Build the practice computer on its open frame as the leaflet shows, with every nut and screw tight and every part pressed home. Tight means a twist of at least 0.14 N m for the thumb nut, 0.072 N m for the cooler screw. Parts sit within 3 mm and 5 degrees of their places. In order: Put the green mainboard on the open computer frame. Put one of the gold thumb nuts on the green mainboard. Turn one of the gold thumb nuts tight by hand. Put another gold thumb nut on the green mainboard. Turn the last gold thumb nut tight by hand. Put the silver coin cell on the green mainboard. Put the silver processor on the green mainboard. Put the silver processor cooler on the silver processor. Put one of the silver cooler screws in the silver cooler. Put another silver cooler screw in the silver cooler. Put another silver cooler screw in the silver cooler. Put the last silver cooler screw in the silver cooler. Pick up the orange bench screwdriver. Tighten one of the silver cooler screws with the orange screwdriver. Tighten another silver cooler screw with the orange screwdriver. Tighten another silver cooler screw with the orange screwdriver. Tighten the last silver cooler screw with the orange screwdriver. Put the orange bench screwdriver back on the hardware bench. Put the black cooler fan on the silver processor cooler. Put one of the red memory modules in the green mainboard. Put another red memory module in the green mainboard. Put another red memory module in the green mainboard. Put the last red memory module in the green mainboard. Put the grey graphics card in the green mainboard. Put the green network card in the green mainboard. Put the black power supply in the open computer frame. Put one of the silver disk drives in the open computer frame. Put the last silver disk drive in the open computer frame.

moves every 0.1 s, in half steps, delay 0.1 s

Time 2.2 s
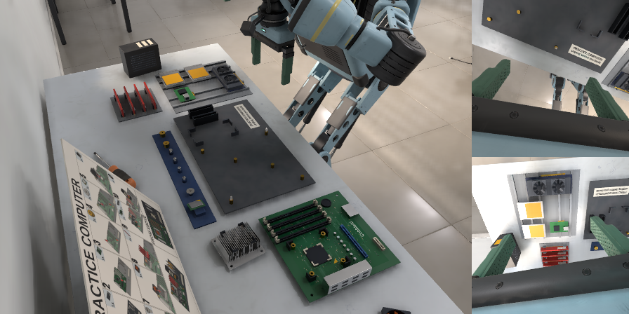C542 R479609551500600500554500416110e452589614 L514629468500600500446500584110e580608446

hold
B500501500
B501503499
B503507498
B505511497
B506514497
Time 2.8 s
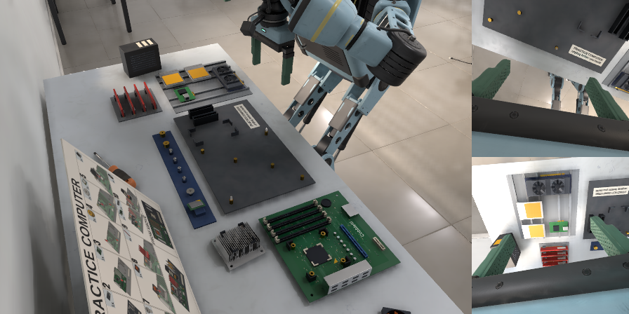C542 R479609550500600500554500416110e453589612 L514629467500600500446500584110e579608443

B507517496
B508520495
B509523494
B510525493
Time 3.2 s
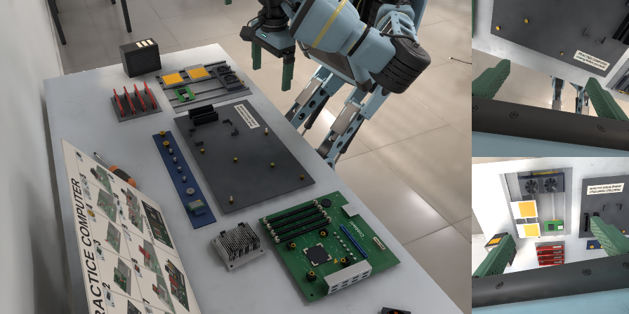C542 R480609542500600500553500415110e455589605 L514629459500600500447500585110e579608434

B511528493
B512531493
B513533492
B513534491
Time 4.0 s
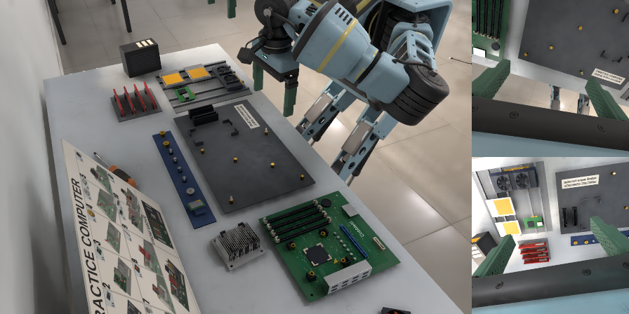C542 R483609517500600500548500412110e461589580 L513629432500600500452500587110e576608403

B516539490
B516539490
B515538491
B515537491
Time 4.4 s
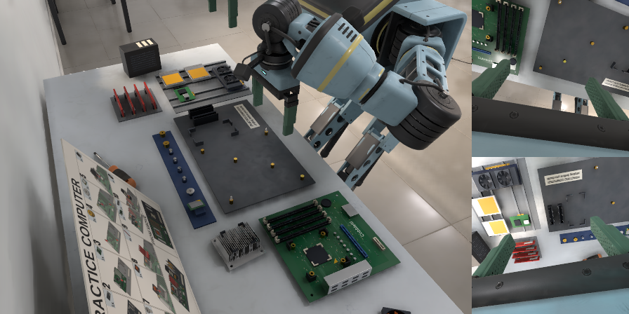C542 R484609502500600500545500411110e465589566 L511629416500600500454500589110e574608385

B515536491
B514535491
B513534491
B512532492
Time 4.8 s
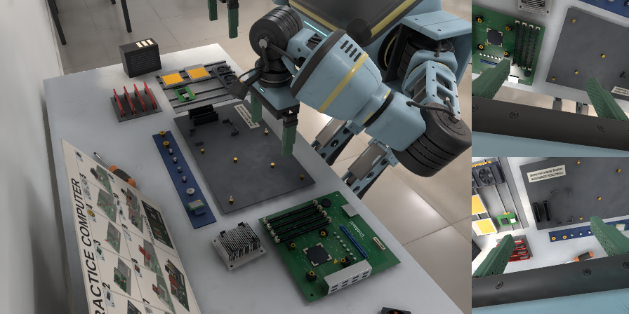C542 R485609488500600500543500410110e467589552 L509629401500600500457500590110e572608369

B512529493
B511527493
B510524493
B509522494
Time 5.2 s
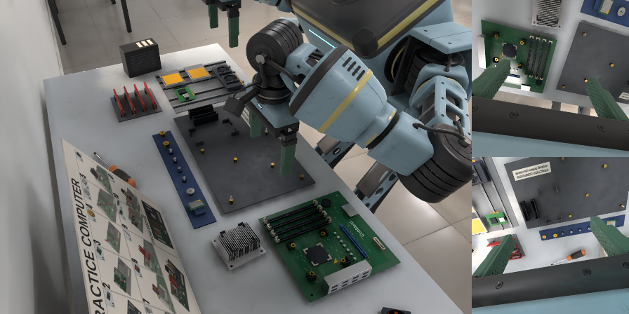C542 R485609476500600500541500409110e469589542 L508629389500600500459500591110e569608356

B507519496
B506516496
B505513497
B504509498
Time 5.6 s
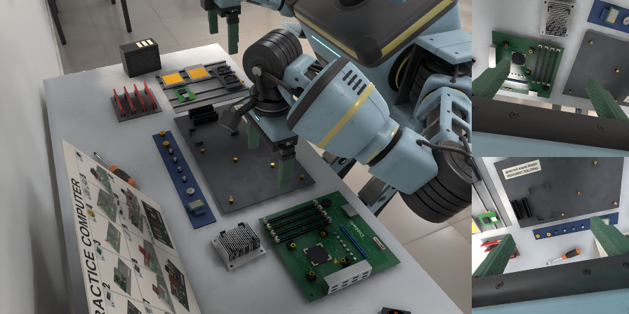C542 R485609469500600500540500408110e470589536 L507629382500600500460500592110e568608349

B502506499
hold
hold
hold
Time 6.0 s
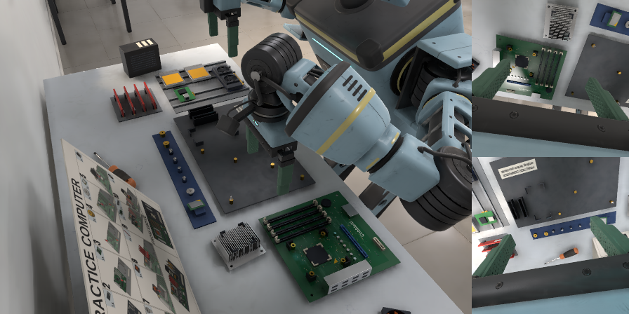C542 R485609467500600500539500408110e470589534 L507629380500600500460500592110e568608347

hold
hold
hold
hold
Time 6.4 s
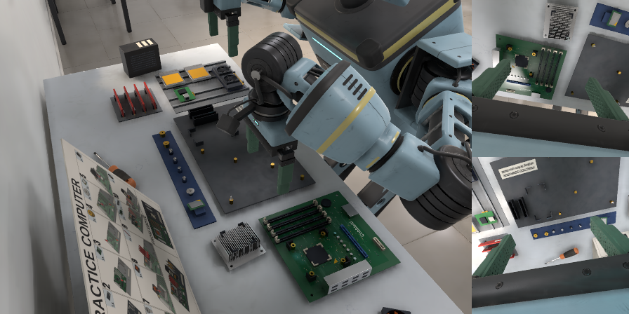C542 R485609468500600500539500408110e470589534 L507629380500600500460500592110e568608347

L508502502
L518504506e517492494
L528506509e530482489
L539508511e539482488
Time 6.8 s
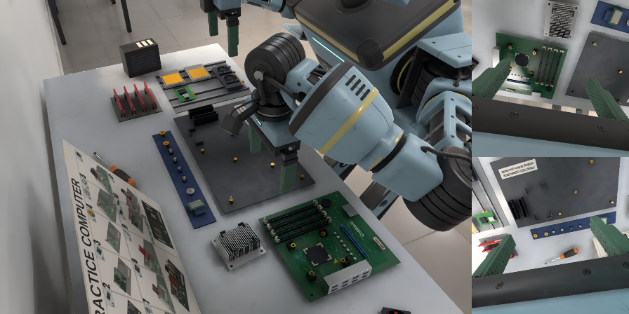C542 R485609468500600500539500408110e470589534 L509629381500600500460500592110e572606346

L553510515e549484489
L563510516e560480487
L570514516
L573514517
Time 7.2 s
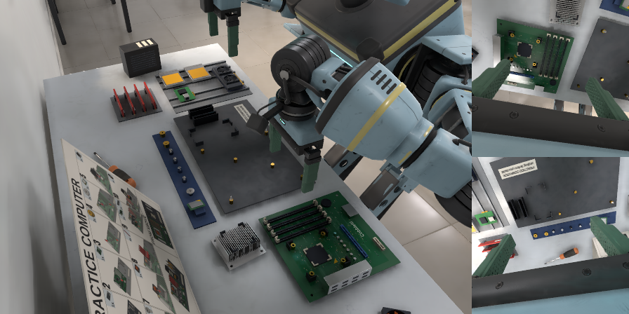C542 R485609468500600500539500408110e470589535 L521632384500600500460500592110e583603343

L571514518
L571512518e558500495
L571512518
L569514517
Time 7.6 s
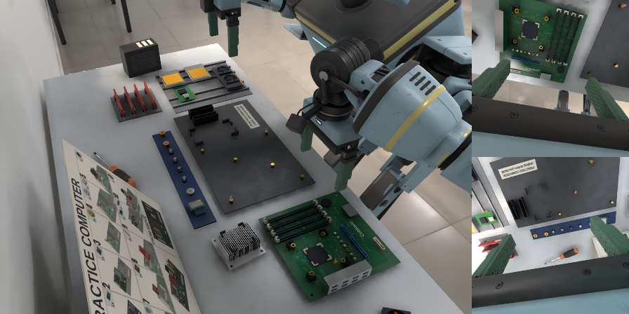C542 R485609468500600500539500408110e470590534 L539635388500600500460500592110e596604341

L558512514
L547510512
L531506509
L520504506
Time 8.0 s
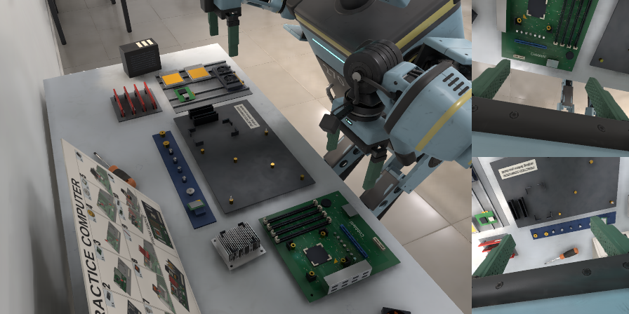C542 R485609468500600500539500408110e470590534 L549637390500600500460500592110e605606341

L509502504
hold
hold
L497508495
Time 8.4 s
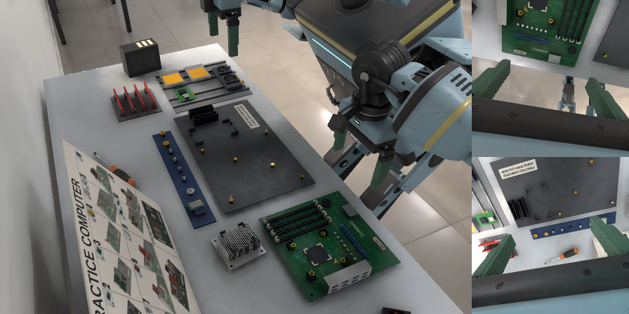C542 R485609468500600500539500408110e470590534 L551638391500600500460500592110e606606341

L496518489
L494530483
L490542476500500500495
L488556468
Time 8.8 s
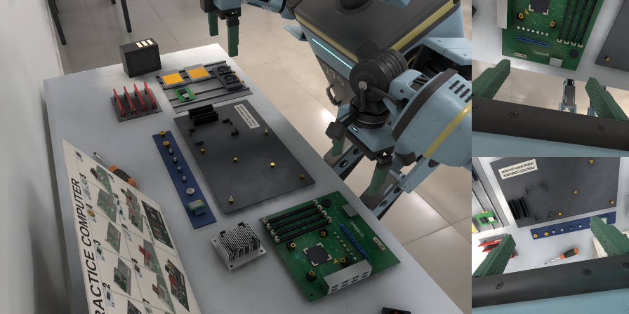C542 R485609468500600500539500408110e470590534 L550643388500600500460500592110e608609341

L483566461500500500495
L484570458
L483568461
L487560466
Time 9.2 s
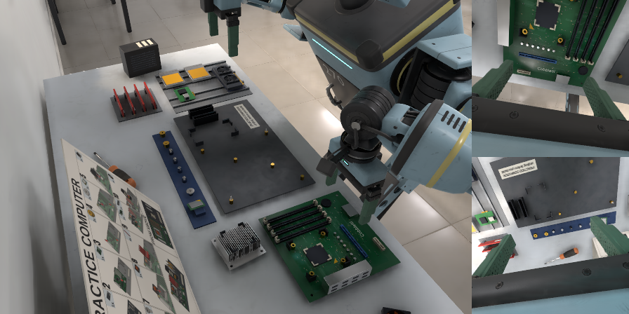C542 R485609468500600500539500408110e470590534 L546657380501600501460500592103e613613342

L489548474
L491534482
L493522488498500501503
L497512495
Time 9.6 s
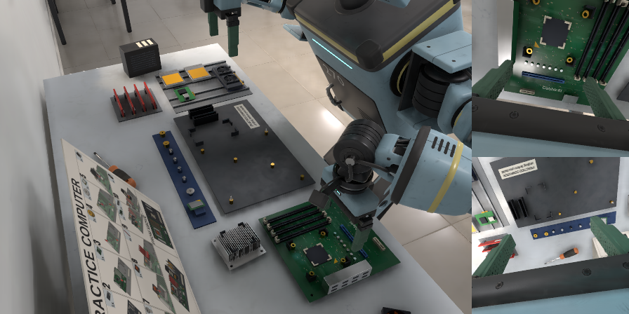C542 R485609468500600500539500408110e470590534 L544667375501600500460500592105e614615342

L500504500500500500495
hold
hold
hold
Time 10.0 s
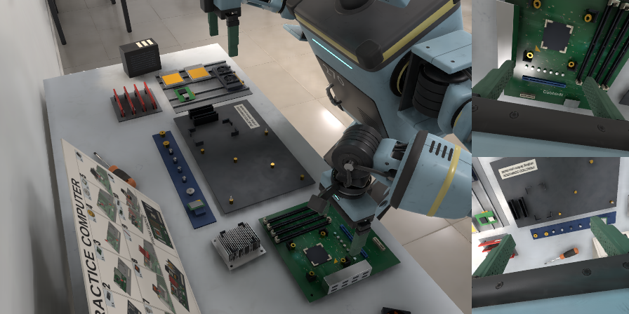C542 R485609468500600500539500408110e470590534 L544668374501600500460500592101e614615342

hold
L499504498
L499510498
L497520499501500502500
L496524500501500502504
L497518499
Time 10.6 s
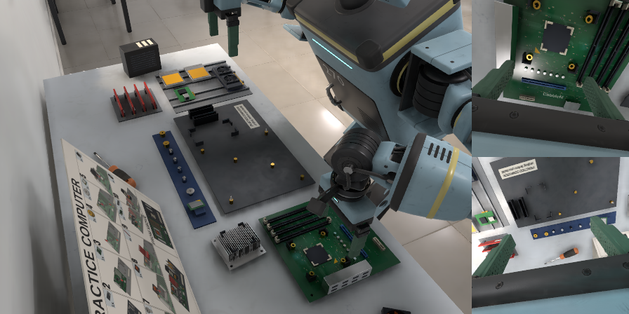C542 R485609468500600500539500408110e470590534 L543671374500600501460499592102e614616342

L497512499
L500506500500500500497
L500502500
hold
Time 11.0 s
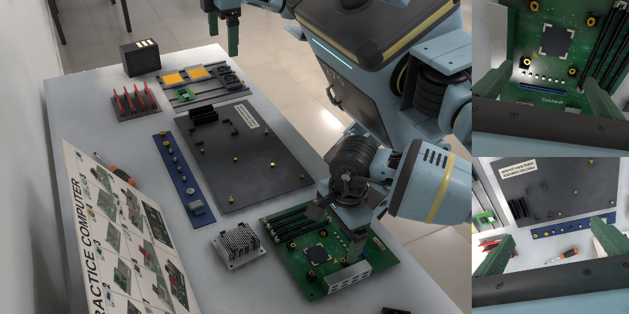C542 R485609468500600500539500408110e470590534 L543673374500600501460499592102e614617342

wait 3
L500502500
L500506500e500494500
L500510500
L497512499
L500514500
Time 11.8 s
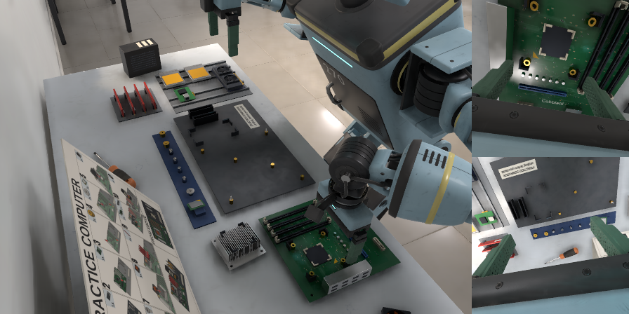C542 R485609468500600500539500408110e470589534 L543675374500600501460499592102e613616342

L500512500
L500510500
L500510500
L500510500
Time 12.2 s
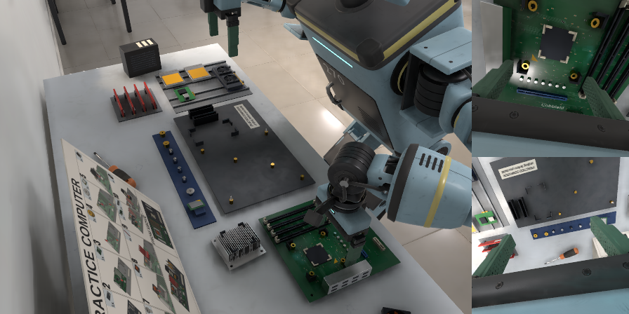C542 R485609468500600500539500408110e470589534 L543677374500600501460499592102e613617342

L500512500
L500512500
L501510502
L501508502
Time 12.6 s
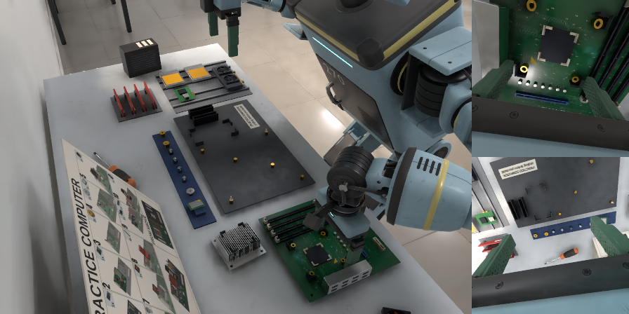C542 R485609468500600500539500408110e470589534 L543680374500600501460499592102e613617342

hold
hold
hold
L500500500500500500483
hold
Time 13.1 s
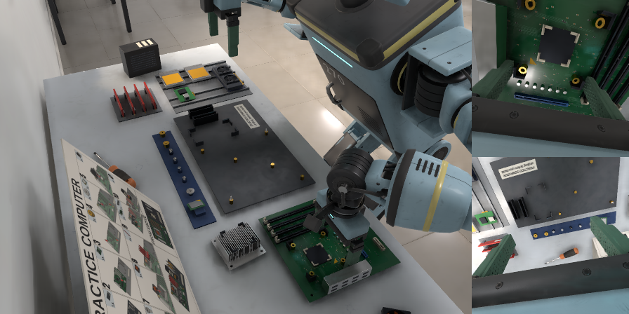C542 R485609468500600500539500408110e470589534 L543680374500600501460499592102e613617342

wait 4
L500498500
L500494500
L500488500
L497482499
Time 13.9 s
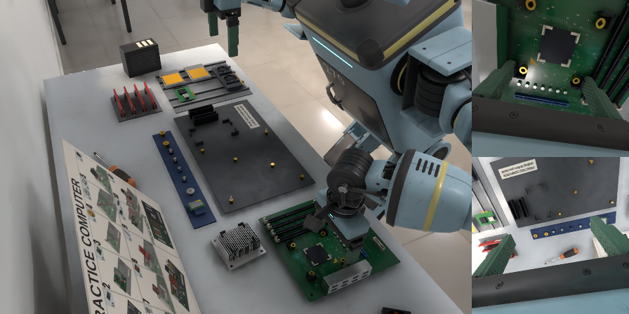C542 R485609467500600500539500408110e470589534 L543680374500600501460499592097e613617342

L498476501
L500470500
L500468500
L500468500
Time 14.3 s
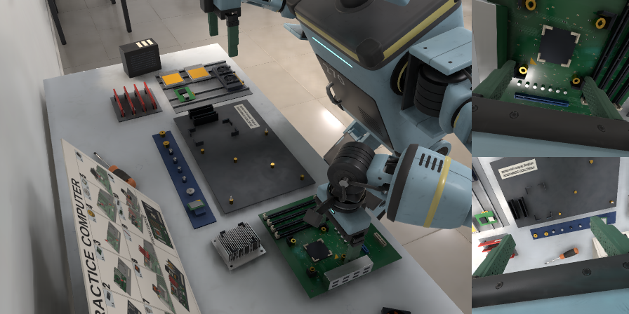C542 R485609467500600500539500408110e470589534 L543675374500600501460499592097e613616342

L500472500
L500480500
L500484500
L500488500
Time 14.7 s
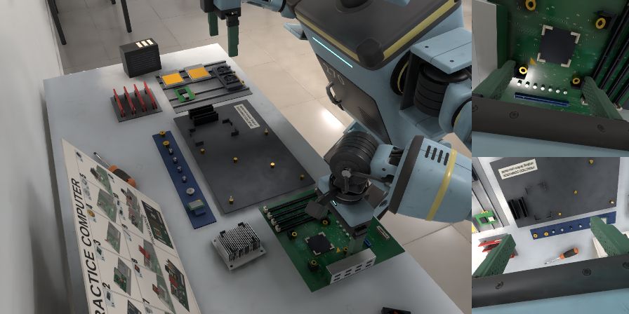C542 R485609467500600500539500408110e470589534 L543670374500600501460499592097e613615342

hold
hold
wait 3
R501502502 L496496505
R503506505500498500500e502494511 L493496511
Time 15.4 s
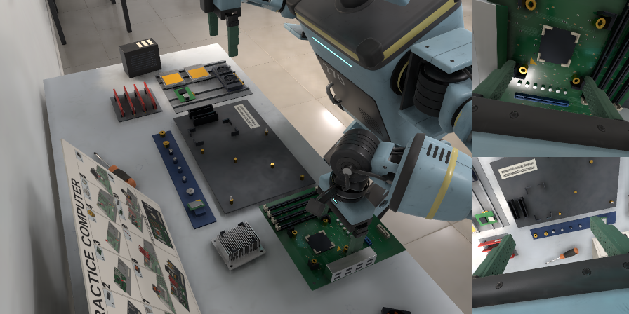C542 R485609468500600500539500408110e470589535 L543669374500600501460499592097e613615342

R502510508500496500500e501490518 L490496518
R503514510500496500500e501492521 L486496523
R506518513500494500500e503492524 L480496529
R508524516500492500500e503490528 L478498537e455500495
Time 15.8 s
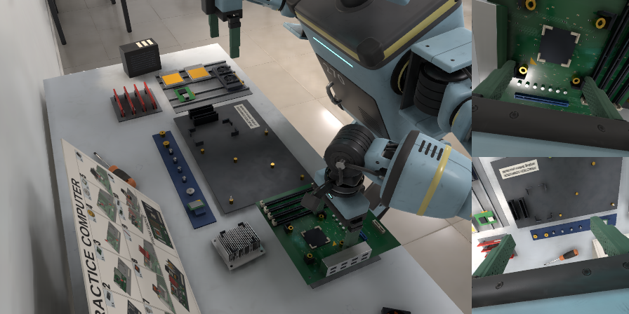C542 R486612469500600500542500409110e470587539 L540669378500600501460499592097e607616341

R507524519500492500500e504488533 L471496545
R508528521500490500500e505488535 L465494551
R509534523500490500500e505492535 L465498554
R512530523500490500500e505494535 L465496554
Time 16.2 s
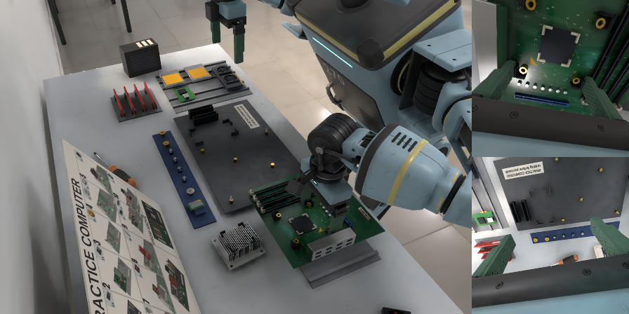C542 R488618473500600500548500412110e471585546 L534669389500600501460500592097e593616341

R512530523499488498500 L465494554
R509532523500488500500 L467494553
R510530520500490500500 L465494554
R510532520500490500500e498514520 L465496554e428496520
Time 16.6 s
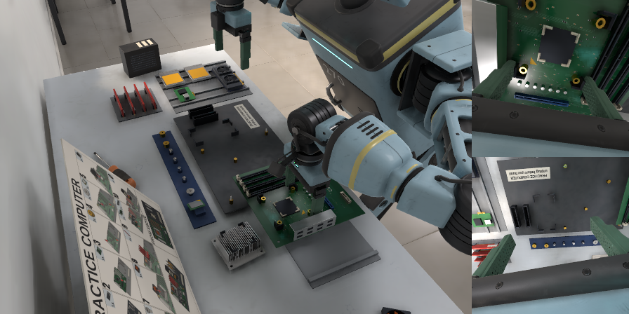C542 R490625478500600500556500417110e471588551 L526669400500600501460500592097e576617344

R511532522500490500500 L465496554
R511532522500490500500 L465496554
R509532523500490500500 L465498554
R510530524500488500500 L464500552
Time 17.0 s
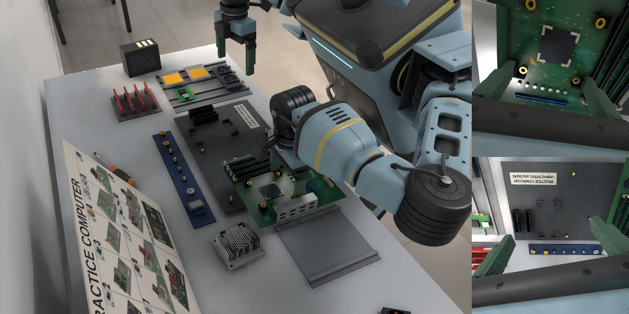C542 R493632483500600500562500421110e471592556 L519669412500600501460500592097e561617350

R512530523500488500500 L464500552
R511530522500490500500 L464500552e441496538
R511530522502490499500 L465500551
R511530522500490500500 L465500551
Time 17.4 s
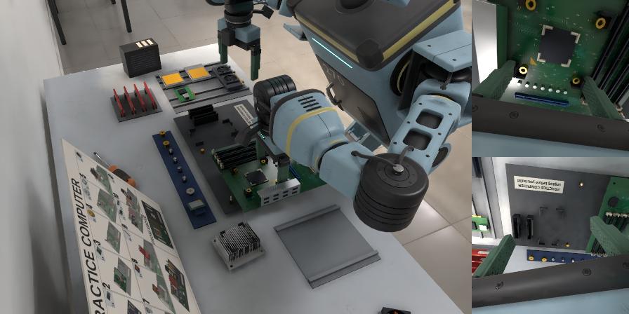C542 R495639488500600500568500427110e471596560 L511669424500600500460500592097e548617358

R509528518500490500500 L469500545
R508524516499492498500 L473500537
R506518513500494500500 L482504525
R504514511500496500500e503504512 L490510515
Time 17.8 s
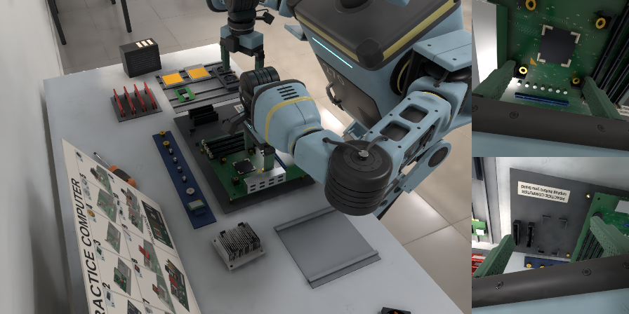C542 R497645492500600500573499432110e471599564 L504670433500600501460500592097e540618365

R505510509500496500500 L497512507
R503506505 L499510503
R502504503
hold
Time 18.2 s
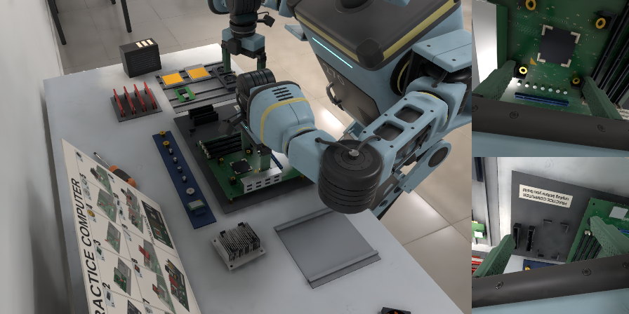C542 R497647493500600500575500434110e471600565 L504673435500600501460499592097e540620366

R500500500
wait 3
L499500498
L499502498
L501504497
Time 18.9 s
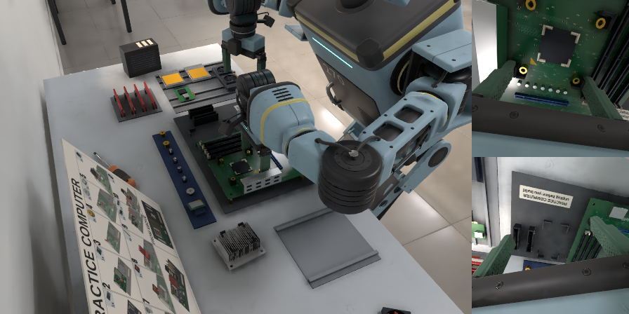C542 R497647493500600500575500433110e471600565 L503673435500600501460499592097e540620366

L502504499
L500502500
L500502500
L500504500
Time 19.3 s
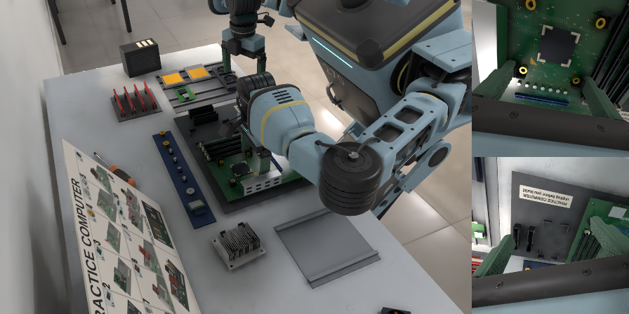C542 R498647493500600500575500433110e471600565 L503674434500600501460499592097e540621366

L500504500
L500502500
L500502500
L500504500
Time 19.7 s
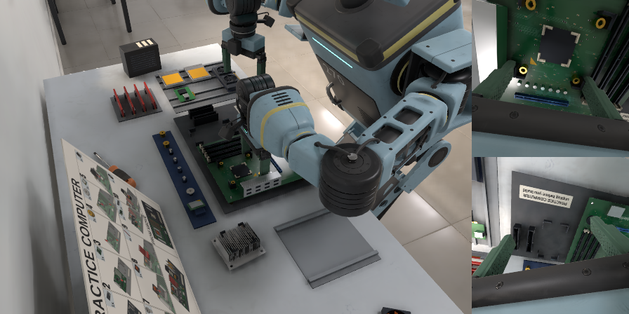C542 R497647493500600500575500433110e471600565 L503676434500600501460499592097e540622366

L500504500
L500502500
L500502500
L500502500
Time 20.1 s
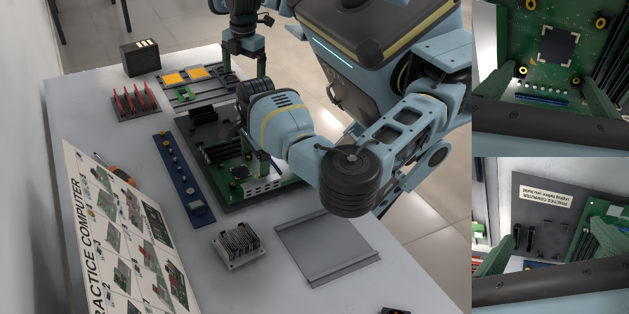C542 R497647493500600500575500433110e471600565 L503677434500600501460499592097e540622366

L500504500
L500498500
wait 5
L500498500500500500514
L500500500500500500505
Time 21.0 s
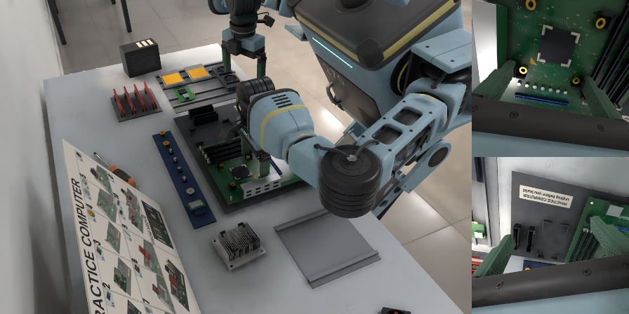C542 R498647493500600500575500433110e471600565 L503677434500600501460499592099e540622366

hold
L502502499
hold
hold
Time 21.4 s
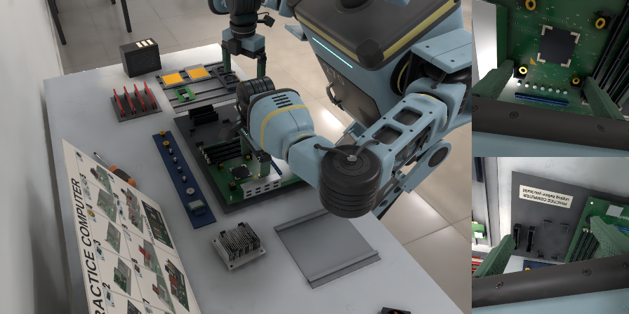C542 R498647493500600500575500433110e471600565 L503677434500600501460499592102e540623366

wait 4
L500496500
L500488500
L499476498
L502468499
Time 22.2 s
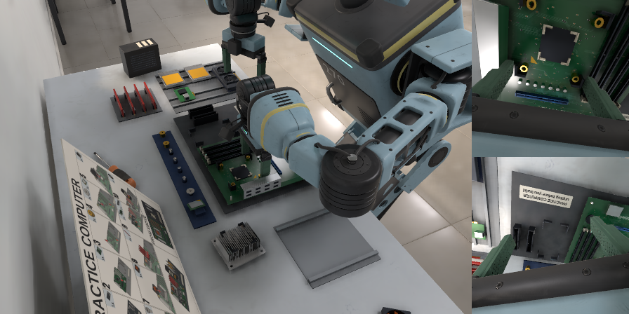C542 R498647493500600500575500433110e471600565 L503675434500600501460499592102e540621366

L503458498
L504448495
L514442485
L525440476
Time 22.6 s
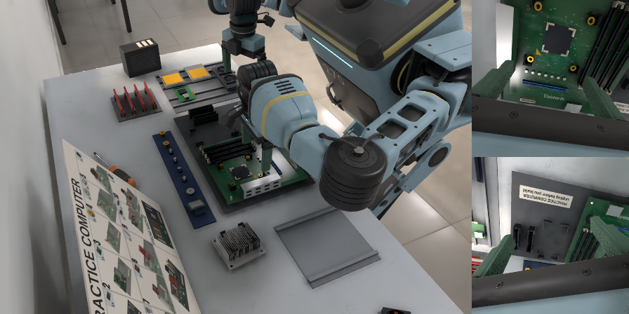C542 R497647493500600500575500433110e471600565 L505664433500600501460499592102e541616364

L531444467
L532450464
L531454467e536470474
L528458474
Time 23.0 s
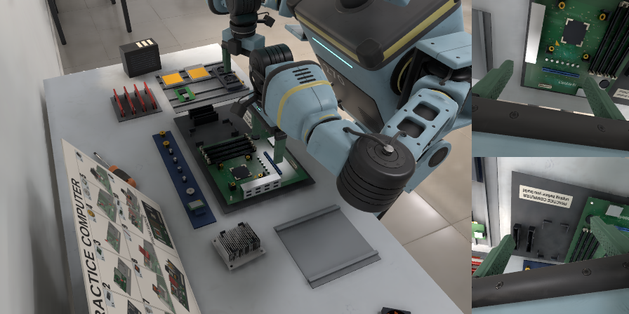C542 R498647493500600500575500433110e471600565 L512652425500600501460499592102e549610358

L524466478499498498500
L517476482
L511482487
L508488490
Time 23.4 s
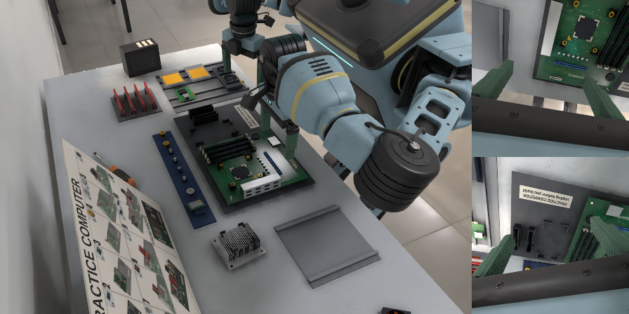C542 R498647493500600500575500433110e471600565 L516646421500600500460500592102e553606355

hold
hold
hold
R492502498500500500497
R481504495500502500490
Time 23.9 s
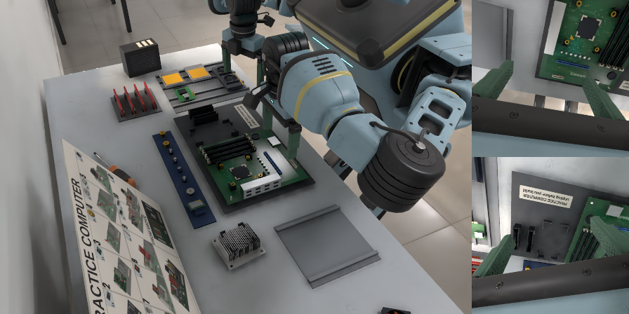C542 R497647493500600500575500433110e471600565 L516646421500600500460500592102e554606355

R468508494500504500500
R457510491500506500488
R444514485500508500500
R433518482500508500487
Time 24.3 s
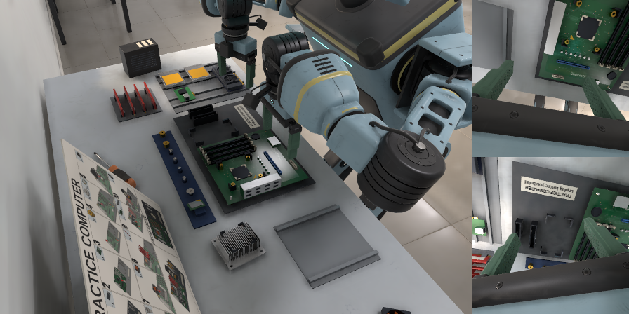C542 R489648491500600500572500431088e471603566 L516646421500600500460500591102e553606355

R428522478500508500500
R426524477501510502488e494510487
R426524477501510502500
R426522477498510501489
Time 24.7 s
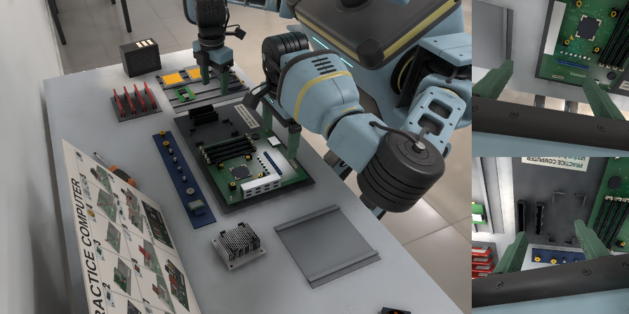C542 R473653487500600500567500426064e470606563 L516646421500600500460500592102e553606355

R426524477498508501500
R426526477498506501491
R429532475499506503500
R433536478501504502494
